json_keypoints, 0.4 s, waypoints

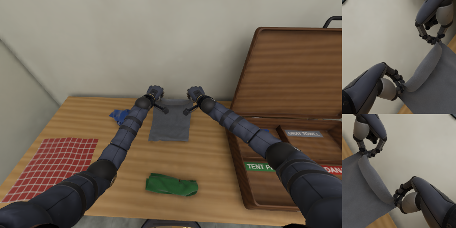R 730 -119 200, 52 -2 -85, 79 39 47, 0, tips 16 40 123, 24 53 125, 6 53 124, -10 43 56, -22 41 51. L 738 68 200, 52 -2 -85, -79 38 -49, 0, tips 15 -39 123, 24 -53 125, 7 -54 125, -10 -43 56, -22 -42 51. Base. Head 0 50. Camera 127 0 771, 64 0 -77, 0 -100 0
{"right": {"points": [667.3, -116.2, 302.5, 721.9, -123.1, 195.4, 737.7, -115.3, 204.8], "thumb": [16.0, 40.4, 123.2], "index": [23.8, 53.1, 125.2], "middle": [6.5, 52.9, 124.5], "ring": [-10.4, 42.9, 56.3], "little": [-21.7, 41.4, 51.2]}, "left": {"points": [675.5, 70.5, 302.2, 730.0, 71.3, 194.8, 745.7, 63.8, 204.6], "thumb": [14.9, -39.0, 123.0], "index": [23.7, -52.9, 124.8], "middle": [6.7, -53.6, 124.6], "ring": [-10.0, -43.0, 56.1], "little": [-22.0, -42.0, 51.0]}, "base": [0.0, 0.0, 0.000], "head": [0.000, 0.872]}

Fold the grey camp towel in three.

{"right": {"points": [696.6, -121.7, 270.8, 756.1, -128.4, 166.4, 771.5, -120.6, 176.5], "thumb": [16.0, 49.4, 120.1], "index": [22.1, 47.7, 123.0], "middle": [5.9, 48.8, 121.9], "ring": [-10.6, 43.2, 56.1], "little": [-21.3, 41.4, 51.5]}, "left": {"points": [703.7, 65.0, 270.6, 763.1, 65.9, 165.9, 778.4, 58.3, 176.4], "thumb": [16.3, -47.0, 120.4], "index": [22.5, -48.8, 123.4], "middle": [6.0, -49.5, 122.3], "ring": [-10.1, -43.2, 56.0], "little": [-21.6, -42.1, 50.9]}, "base": [-0.1, 0.0, 0.000], "head": [0.000, 0.875]}
